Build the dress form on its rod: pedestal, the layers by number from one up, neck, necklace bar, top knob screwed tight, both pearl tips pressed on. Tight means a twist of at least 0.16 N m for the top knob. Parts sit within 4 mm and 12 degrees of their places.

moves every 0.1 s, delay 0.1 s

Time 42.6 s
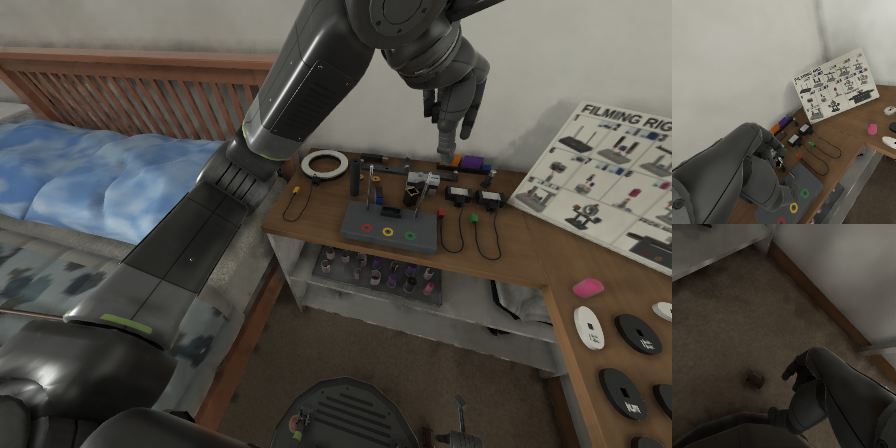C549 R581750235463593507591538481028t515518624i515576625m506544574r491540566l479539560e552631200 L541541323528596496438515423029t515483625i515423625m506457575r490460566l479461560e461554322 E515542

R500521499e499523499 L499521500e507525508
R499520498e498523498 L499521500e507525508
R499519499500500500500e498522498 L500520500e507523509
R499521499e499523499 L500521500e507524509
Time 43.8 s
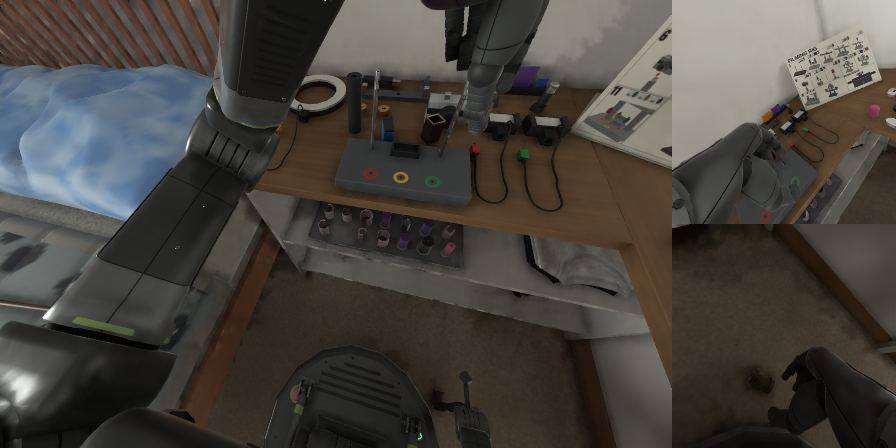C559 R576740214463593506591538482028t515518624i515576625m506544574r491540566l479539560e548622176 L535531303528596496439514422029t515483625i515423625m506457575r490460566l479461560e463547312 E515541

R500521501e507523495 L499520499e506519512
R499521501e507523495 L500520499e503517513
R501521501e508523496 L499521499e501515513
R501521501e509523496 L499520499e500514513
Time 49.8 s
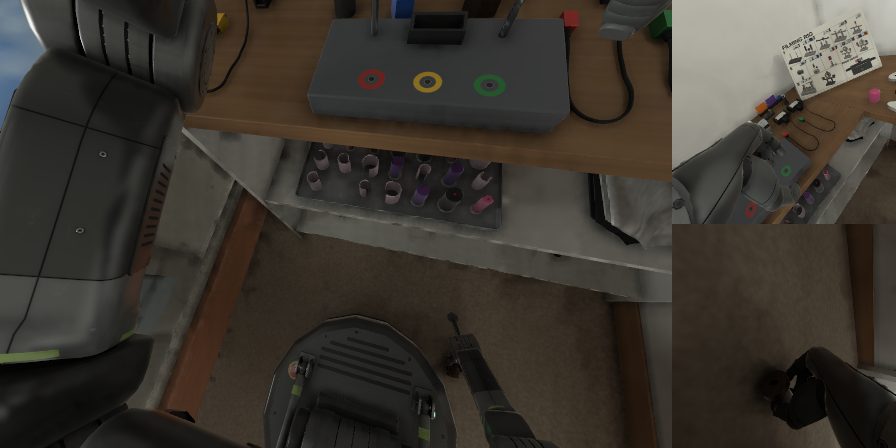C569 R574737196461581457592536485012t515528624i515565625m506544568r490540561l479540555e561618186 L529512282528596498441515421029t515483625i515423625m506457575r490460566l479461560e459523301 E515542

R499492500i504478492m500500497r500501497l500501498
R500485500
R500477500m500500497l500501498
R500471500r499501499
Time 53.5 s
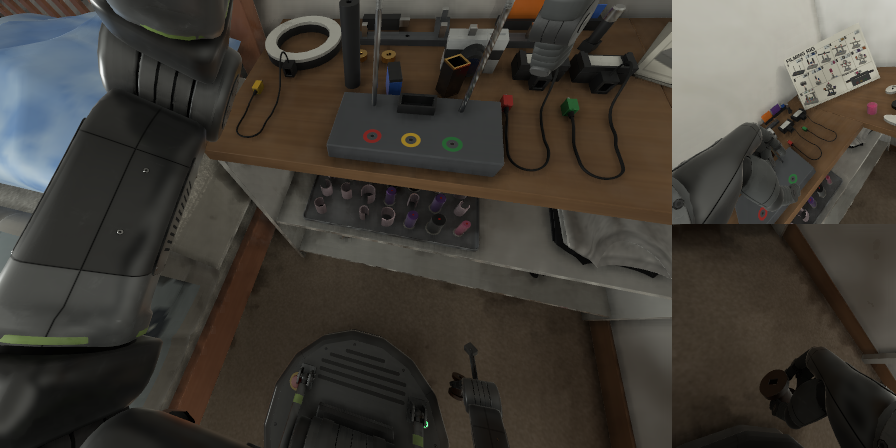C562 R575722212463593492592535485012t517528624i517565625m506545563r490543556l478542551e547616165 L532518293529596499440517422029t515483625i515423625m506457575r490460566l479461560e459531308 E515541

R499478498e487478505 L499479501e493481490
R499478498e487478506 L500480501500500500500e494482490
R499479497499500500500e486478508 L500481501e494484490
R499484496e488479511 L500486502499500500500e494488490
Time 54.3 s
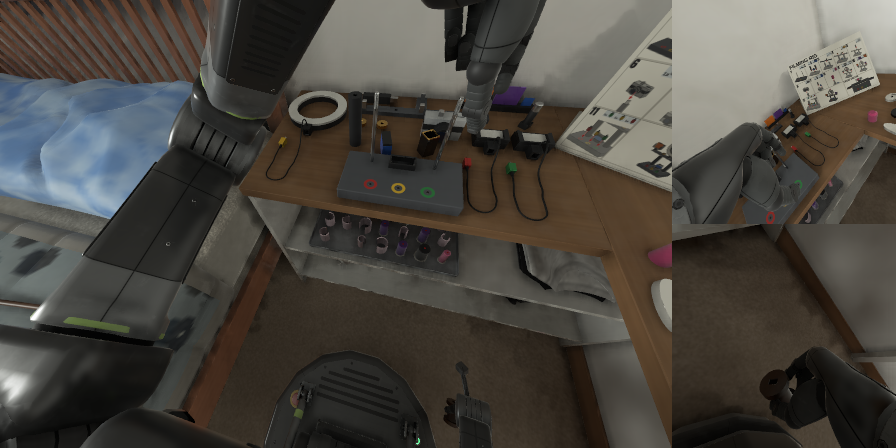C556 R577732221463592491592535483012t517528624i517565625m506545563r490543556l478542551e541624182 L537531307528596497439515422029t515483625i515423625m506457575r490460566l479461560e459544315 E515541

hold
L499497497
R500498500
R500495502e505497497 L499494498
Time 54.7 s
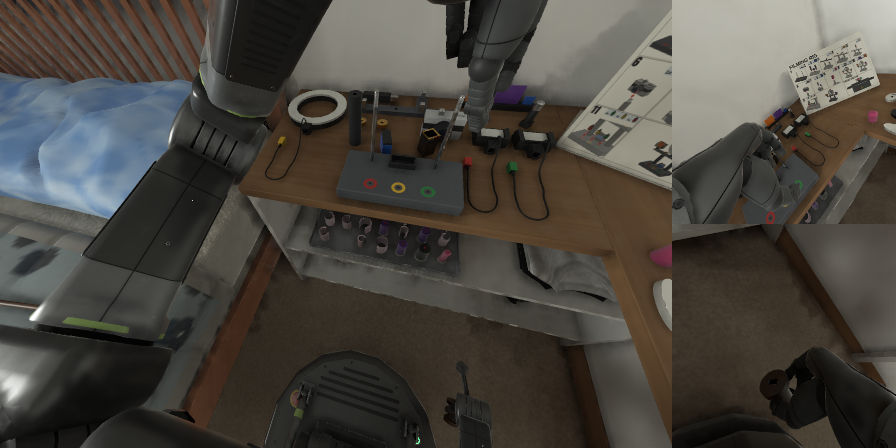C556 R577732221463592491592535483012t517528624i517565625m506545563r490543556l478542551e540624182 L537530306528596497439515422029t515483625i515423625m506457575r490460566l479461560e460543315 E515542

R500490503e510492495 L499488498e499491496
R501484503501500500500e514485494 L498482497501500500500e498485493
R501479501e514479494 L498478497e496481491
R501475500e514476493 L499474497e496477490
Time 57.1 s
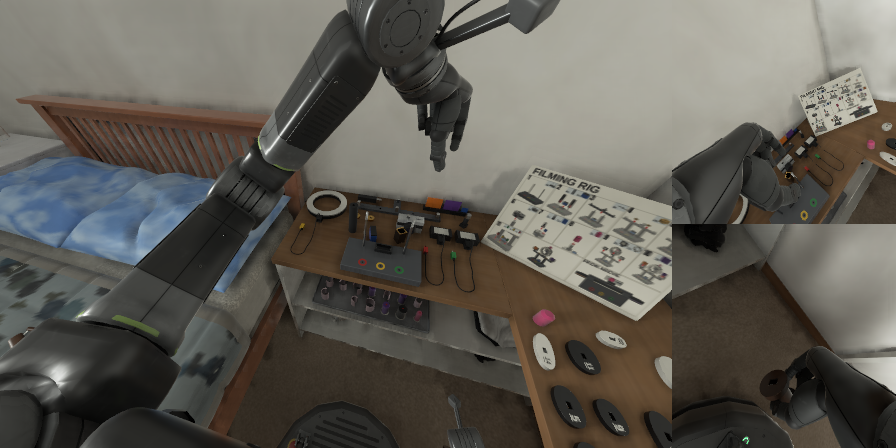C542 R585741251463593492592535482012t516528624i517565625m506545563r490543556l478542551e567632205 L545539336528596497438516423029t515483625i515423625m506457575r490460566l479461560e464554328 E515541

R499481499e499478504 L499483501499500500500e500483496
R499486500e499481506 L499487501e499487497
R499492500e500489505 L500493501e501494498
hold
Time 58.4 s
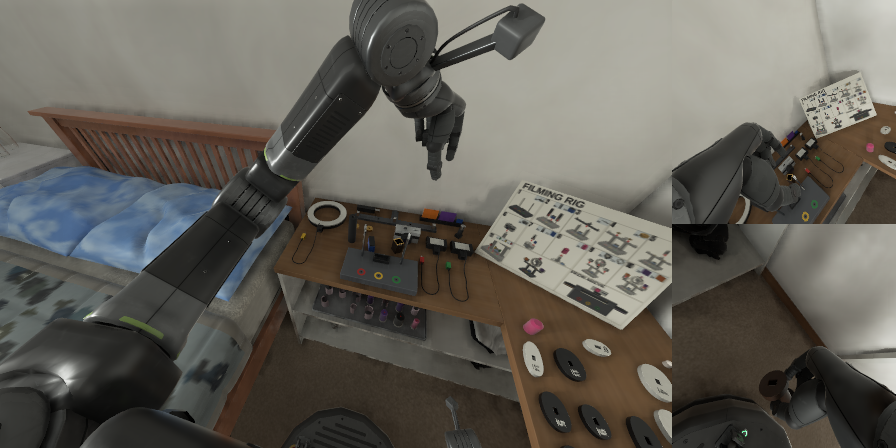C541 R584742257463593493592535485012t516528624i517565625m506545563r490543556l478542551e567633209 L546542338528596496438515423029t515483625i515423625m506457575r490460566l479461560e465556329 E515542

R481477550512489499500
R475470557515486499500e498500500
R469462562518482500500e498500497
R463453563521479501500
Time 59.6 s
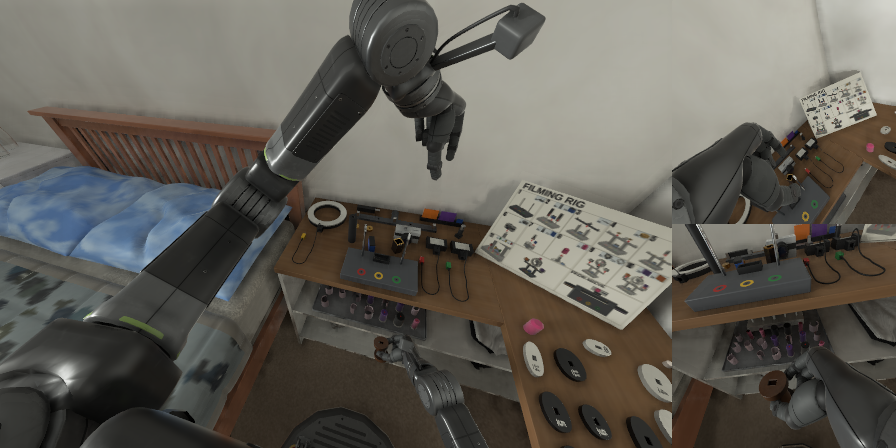C541 R532676313430568521547522585012t516528624i517565625m506545563r490543556l478542551e573632205 L546542338528596496438515423029t515483625i515423625m506457575r490460566l479461560e465556329 E515542

R458437498511480514500e520497509
R461440493509482513500e517497510
R464443490507483512500e513498510
R469450488506485511500e510498509
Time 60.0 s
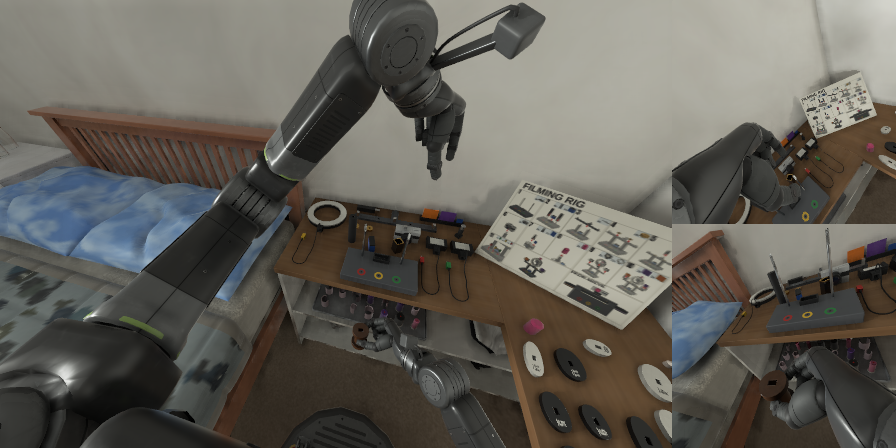C541 R514648310415551508518515597012t516528624i517565625m506545563r490543556l478542551e579631209 L546542338528596496438515423029t515483625i515423625m506457575r490460566l479461560e465556329 E515541

R477461488504489509500t503522493
R486474491502493506500
R493487495
hold
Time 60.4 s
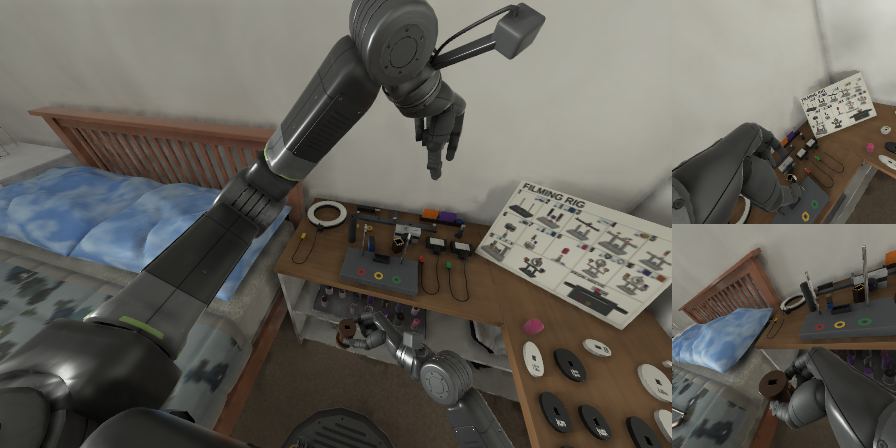C541 R509639307411545502509513599012t517528624i517565625m506545563r490543556l478542551e581630211 L546542338528596496438515423029t515483625i515423625m506457575r490460566l479461560e465556329 E515542

R499499500
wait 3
B501500496
B502501489
B504501481
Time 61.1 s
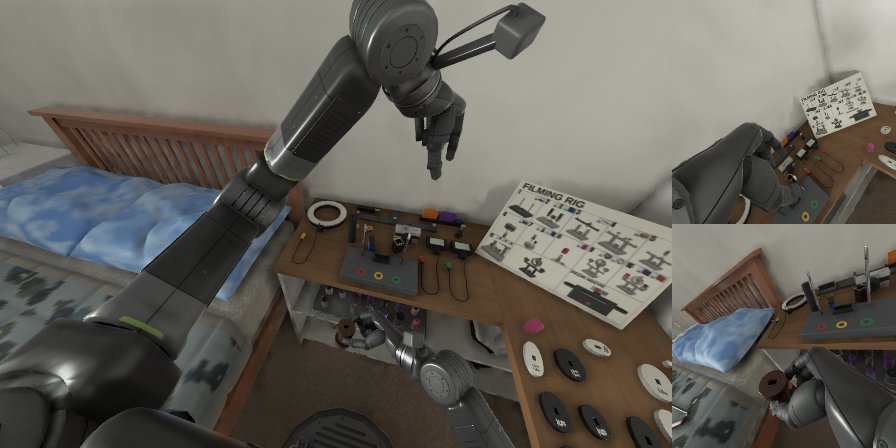C541 R509639307411545502509513599012t517528624i517565625m506545563r490543556l478542551e580630211 L546542338528596496438515423029t515483625i515423625m506457575r490460566l479461560e465556329 E515542

B505501475
B507501469
B508502461
B509503455
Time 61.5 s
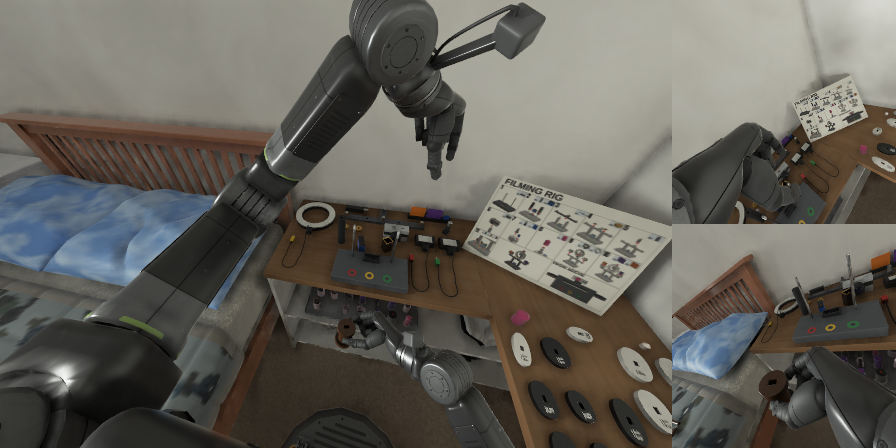C541 R509639307411545502509513599012t517528624i517565625m506545563r490543556l478542551e580630210 L546542338528596496438515423029t515483625i515423625m506457575r490460566l479461560e466556330 E515542

B510503450
B511503444
L499499500 B513502438
B514503433
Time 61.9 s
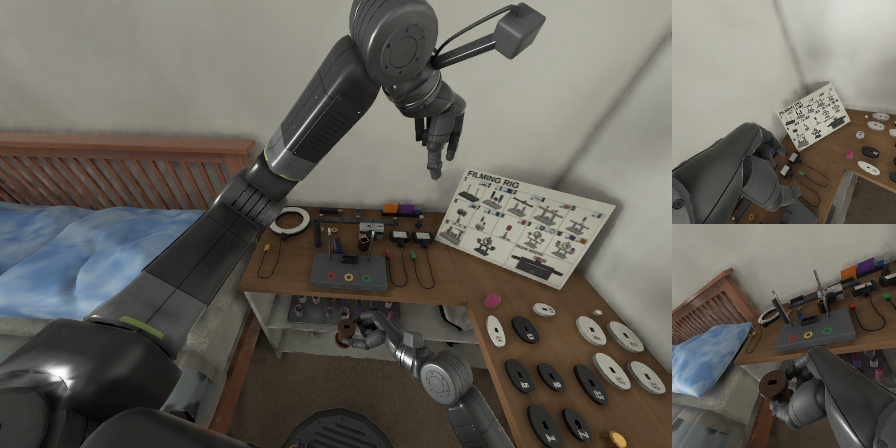C541 R509639307411545502509513599012t517528624i517565625m506545563r490543556l478542551e581630211 L546542338528596496438515423029t515483625i515423625m506457575r490460566l479461560e465556329 E515542

B515503430
B515503425
B516503422
B517504418
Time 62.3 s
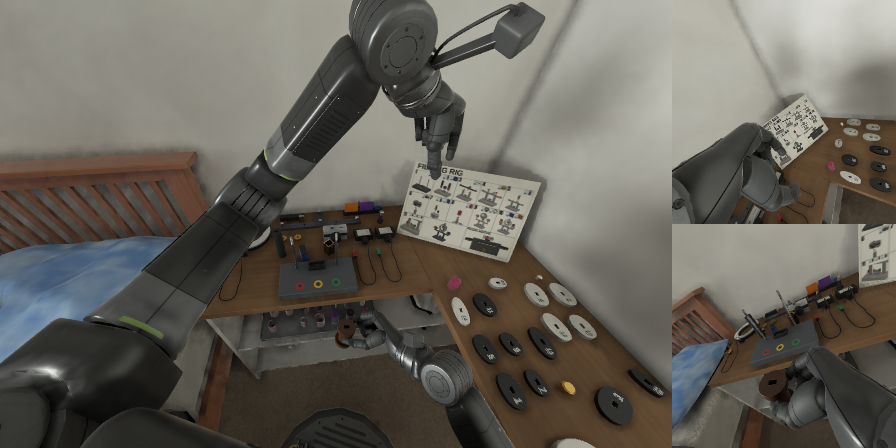C541 R509639307411545502509513599012t517528624i517565625m506545563r490543556l478542551e580630209 L546542338528596496438515423029t515483625i515423625m506457575r490460566l479461560e468556330 E515542

B517504416
B518503414
B518503414
B518504414
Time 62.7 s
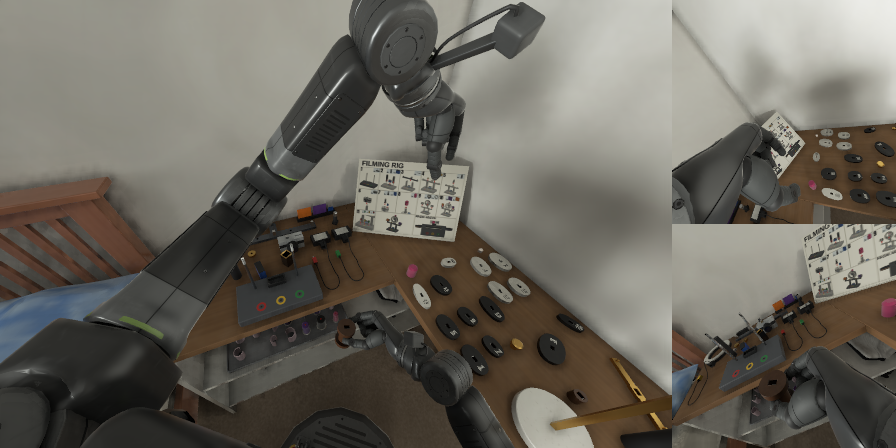C541 R509639307411545502509513599012t517528624i517565625m506545563r490543556l478542551e580630209 L546542338528596496438515423029t515483625i515423625m506457575r490460566l479461560e468556331 E515542

B518504412
B518503413
B518503414
B518504415
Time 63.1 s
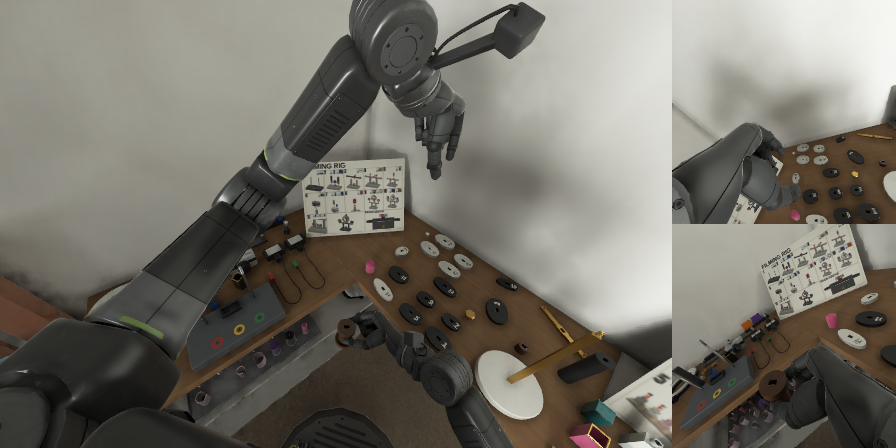C541 R509639307411545502509513599012t517528624i517565625m506545563r490543556l478542551e580630209 L546542338528596496438515423029t515483625i515423625m506457575r490460566l479461560e468556331 E515542

B517504419
B516503422
B515503424
B515503427
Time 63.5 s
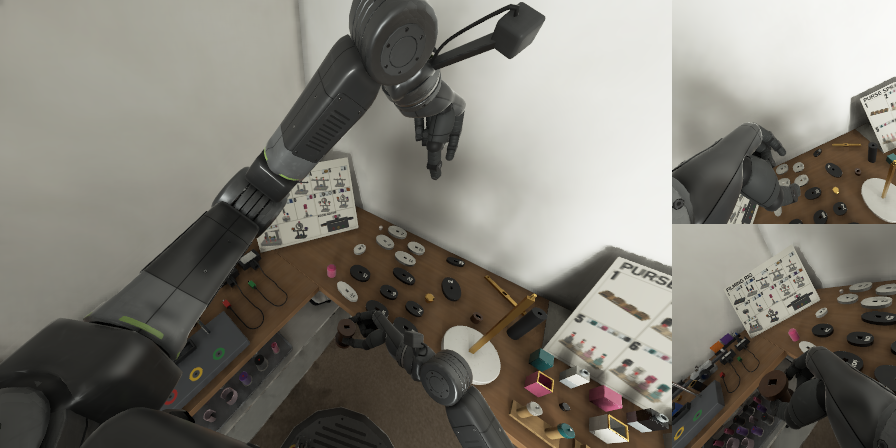C541 R509639307411545502509513599012t517528624i517565625m506545563r490543556l478542551e580630209 L546542338528596496438515423029t515483625i515423625m506457575r490460566l479461560e468556330 E515541

B514503431
B513503436
B512503442
B511502447
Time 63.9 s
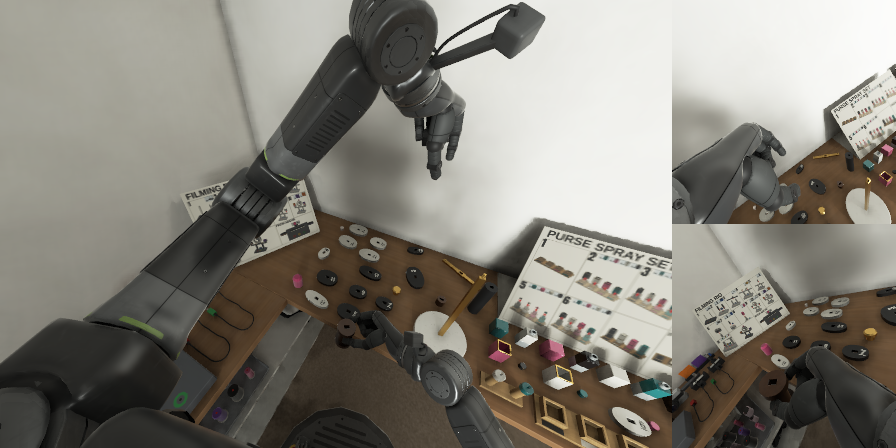C541 R509639307411545502509513599012t517528624i517565625m506545563r490543556l478542551e581630211 L546542338528596496438515423029t515483625i515423625m506457575r490460566l479461560e465556328 E515541

B510502453
B508502460
B507502466
B506501472
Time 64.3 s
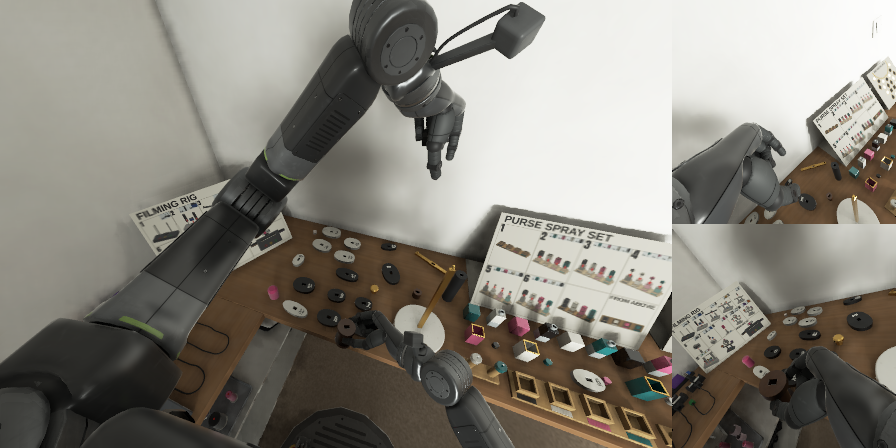C541 R509639307411545502509513599012t517528624i517565625m506545563r490543556l478542551e580630211 L546542338528596496438515423029t515483625i515423625m506457575r490460566l479461560e465556328 E515541

B504501479
B503501486
B501501493
hold
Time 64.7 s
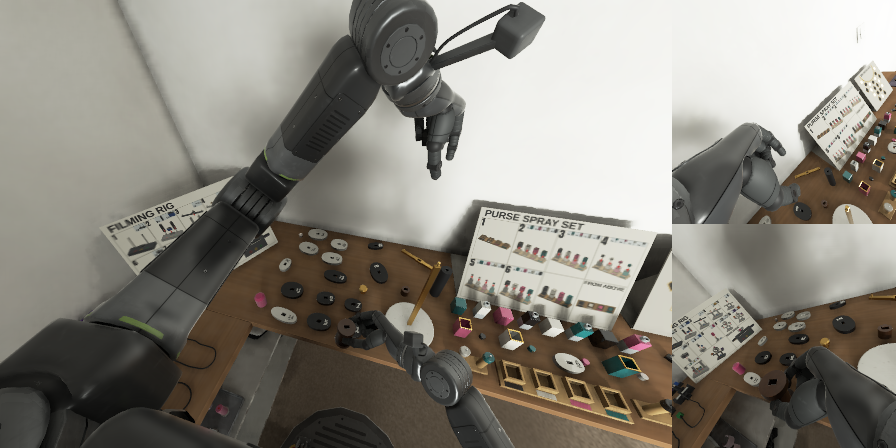C541 R509639307411545502509513599012t517528624i517565625m506545563r490543556l478542551e580630211 L546542338528596496438515423029t515483625i515423625m506457575r490460566l479461560e465556329 E515542

hold
hold
hold
hold
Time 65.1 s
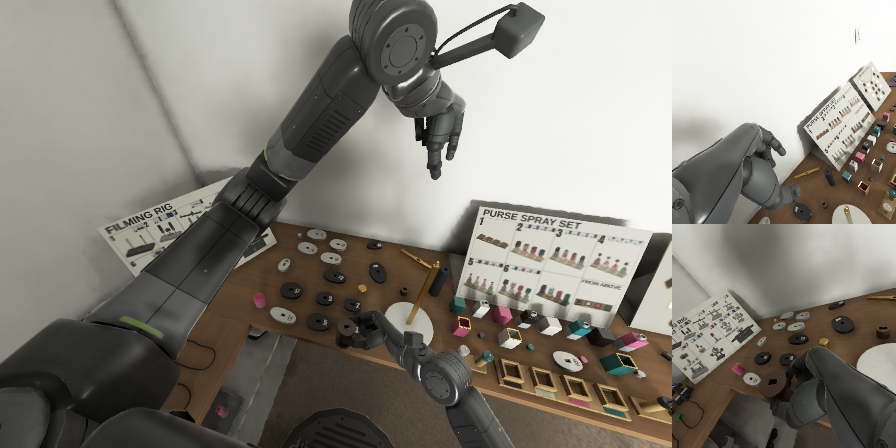C541 R509639307411545502509513599012t517528624i517565625m506545563r490543556l478542551e581630211 L546542338528596496438515423029t515483625i515423625m506457575r490460566l479461560e465556329 E515542

Re506498503
Re524492511
Re540486519
Re545481525
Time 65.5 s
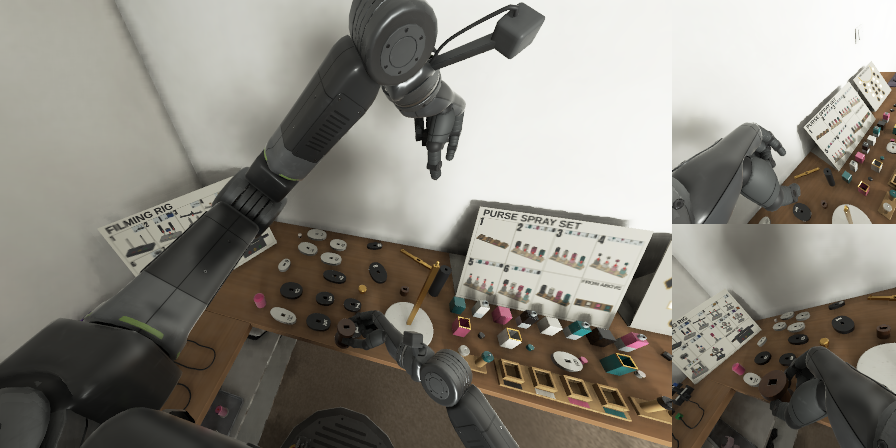C541 R509639307411545502509513599012t517528624i517565625m506545563r490543556l478542551e589628215 L546542338528596496438515423029t515483625i515423625m506457575r490460566l479461560e465556329 E515541

Re541479526
Re536478527
Re532478527
Re527477526
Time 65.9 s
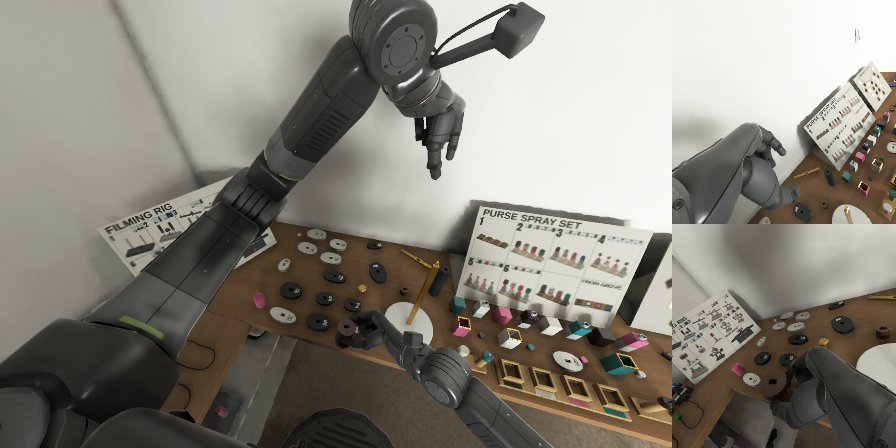C541 R509639307411545502509513599012t517528624i517565625m506545563r490543556l478542551e603619225 L546542338528596496438515423029t515483625i515423625m506457575r490460566l479461560e464556328 E515541

Re523477525
Re520478525
Re518479525
Re515479525
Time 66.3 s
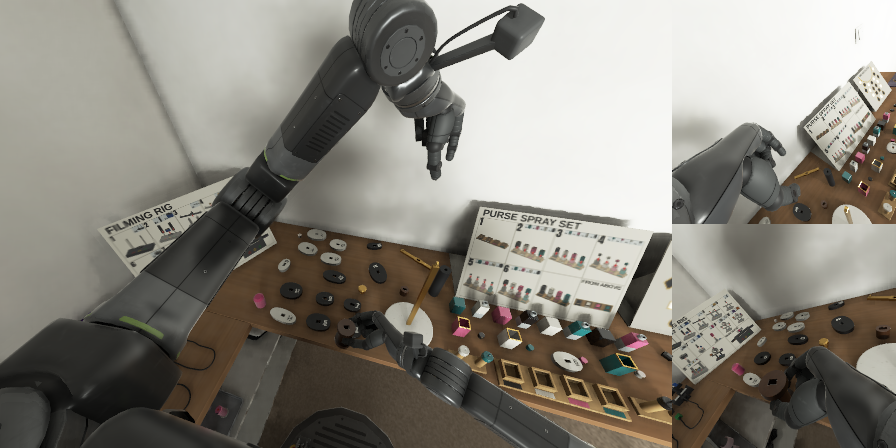C541 R509639307411545502509513599012t517528624i517565625m506545563r490543556l478542551e611611234 L546542338528596496438515423029t515483625i515423625m506457575r490460566l479461560e464556328 E515542

R497499503500501500500e509483523
R492501514501503499500
R485502525502506497500
R481503534502509496500
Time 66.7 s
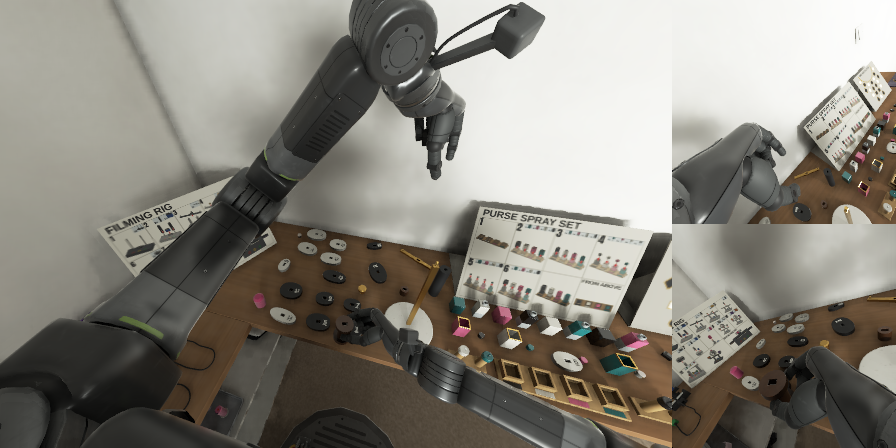C541 R506640313412546507513511598012t517528624i517565625m506545563r490543556l478542551e610609242 L546542338528596496438515423029t515483625i515423625m506457575r490460566l479461560e464556328 E515542

R478503539503511496500
R477504541503511496500e459521521
R476505541503512495500e457518522
R476504542503512495500
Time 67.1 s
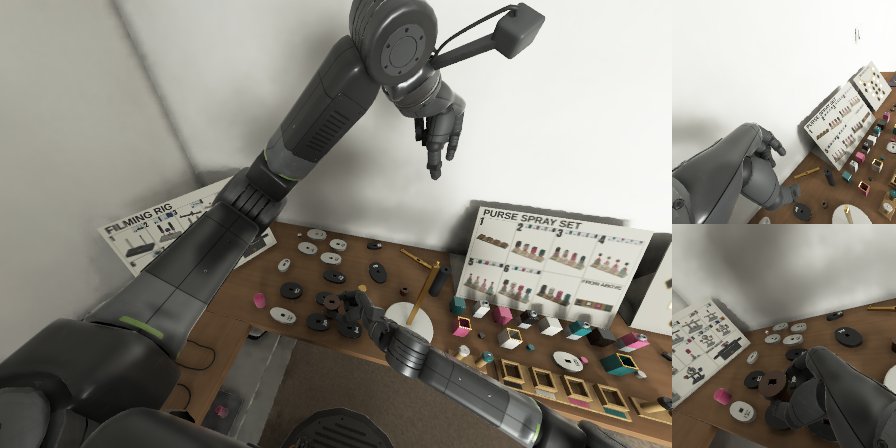C541 R498642329416551521528507596012t517528624i517565625m506545563r490543556l478542551e595617251 L546542338528596496438515423029t515483625i515423625m506457575r490460566l479461560e465556328 E515542

R476505541502512495500
R477505541502512495500e454506524
R478506540502511496500e455502524
R479510537502509496500e458500520
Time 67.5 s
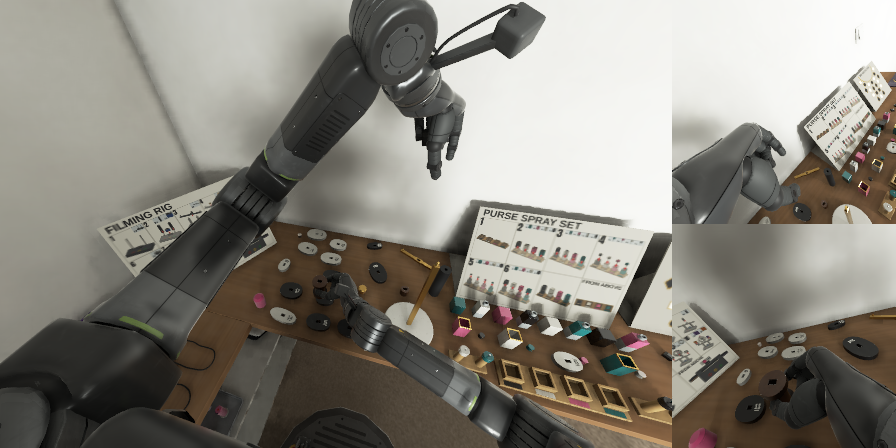C541 R488645349425555536544502590012t517528624i517565625m506545563r490543556l478542551e577620260 L546542338528596496438515423029t515483625i515423625m506457575r490460566l479461560e465556328 E515541

R482517530501506497500e462501513
R486521522e470500508
R491523514e478501503
R496519507e486501500
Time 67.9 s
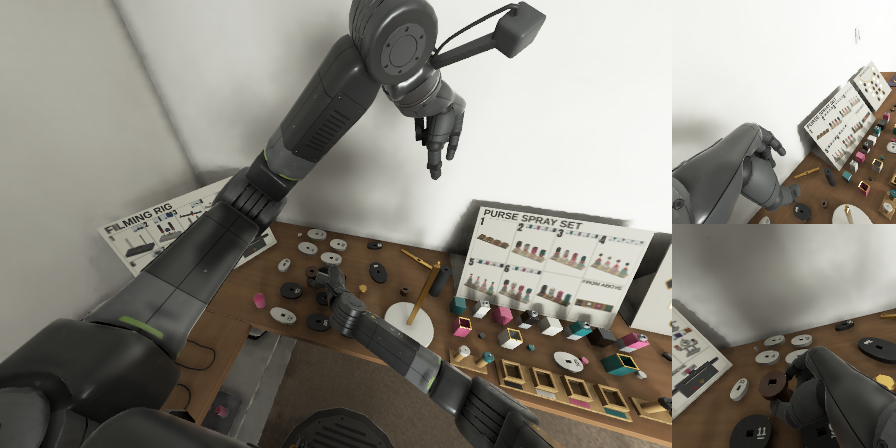C541 R483653357427556539547500588012t517528624i517565625m506545563r490543556l478542551e565620264 L546542338528596496438515423029t515483625i515423625m506457575r490460566l479461560e465556328 E515541

R499513502e492502498
R500508500e496501498
R500507499e497501498
Re498501499
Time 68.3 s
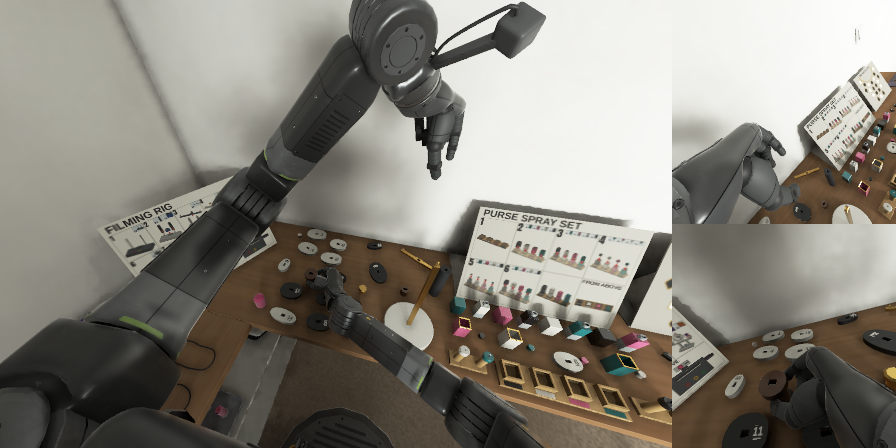C541 R483658358427556539547500588012t517528624i517565625m506545563r490543556l478542551e562621263 L546542338528596496438515423029t515483625i515423625m506457575r490460566l479461560e465556328 E515542

hold
hold
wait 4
Rt502514496i501485495 Lt500503500i500497500
Rt500503499i500496499
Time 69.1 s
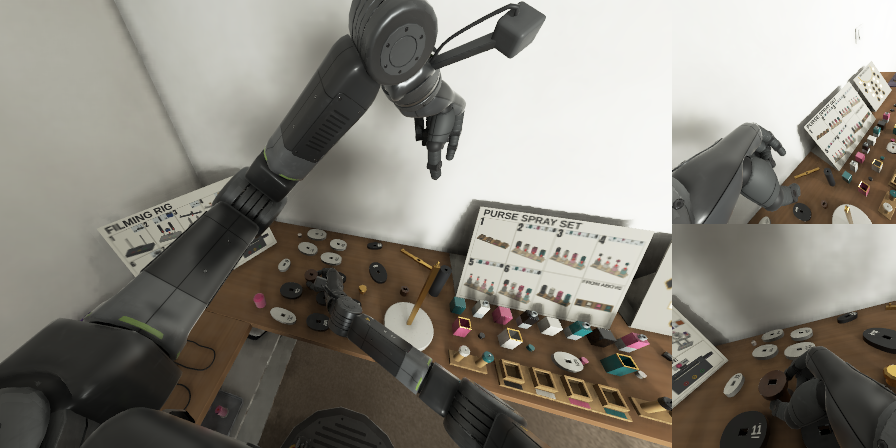C541 R483658358427556539547500588012t517528624i516565625m506545563r490543556l478542551e562621263 L546542338528596496438515423029t515483625i515423625m506457575r490460566l479461560e465556328 E515542

Rt500499500i501501500
Rt500499500i501502500
Rt500499500i501502500
Rt500498500i500502500
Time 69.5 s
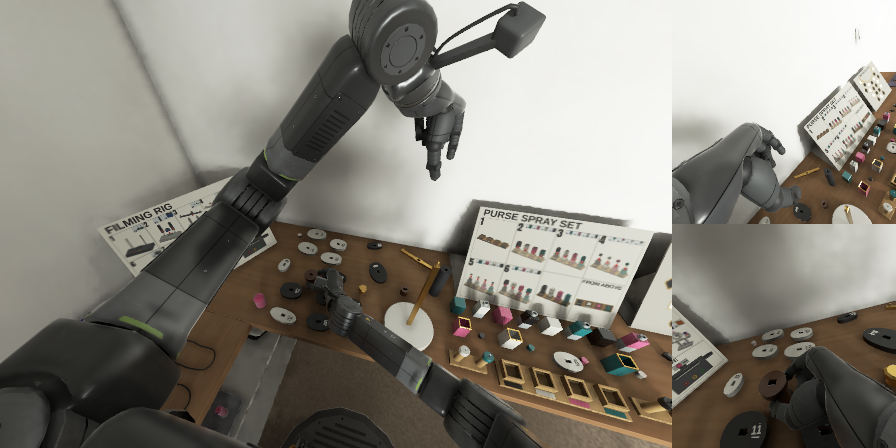C541 R483658358427556539547500588015t517526624i517567625m506545563r490543556l478542551e562621263 L546542338528596496438515423033t515486625i515420625m506457575r490460566l479461560e465556328 E515542

Rt500493500i500506500m500499503r500499502l500499501
Rt499490500i499510500m500499506r500496503l501497503
Rm500500506r500499505l500499504
Rt499495500i499505500m500500506r500499504l500499503
